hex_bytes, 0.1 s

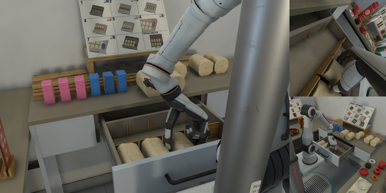R 126 530 684, -10 95 -31, 92 21 33, 83, tips 21 14 177, 34 119 178, 9 119 178, -14 57 94, -30 55 85. Base. Camera 583, -1 44 90, 100 1 0

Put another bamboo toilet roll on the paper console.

7FB8047F58008008006DA7F683D7FF8007CF8008007C2800800800800800800800800800800
